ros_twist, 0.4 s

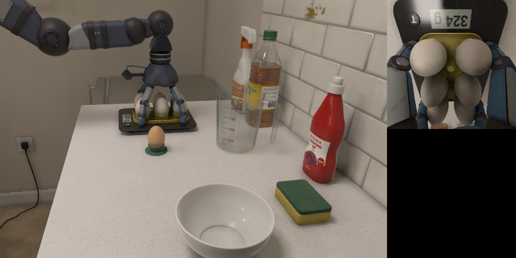R 536 40 942, 0 0 -100, 71 71 0, 150, tips 0 -85 146, 83 0 147, 1 83 147, -84 -2 147. Base. Camera 428 -835 1281, 21 89 -41, 98 -22 4

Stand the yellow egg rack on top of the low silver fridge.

twist: {linear: {x: -0.045, y: 0.041, z: 0.066}, angular: {x: 0.00, y: 0.00, z: 0.00}}
gripper: {position: 0.137}
thumb: {thumb_x: 0.000, thumb_y: 0.000, thumb_z: 0.000}
index: {index_x: 0.000, index_y: 0.000, index_z: 0.000}
middle: {middle_x: 0.000, middle_y: 0.000, middle_z: 0.000}
ring: {ring_x: 0.000, ring_y: 0.002, ring_z: 0.002}
cmd_vel: {linear: {x: 0.000, y: 0.000}, angular: {z: 0.000}}
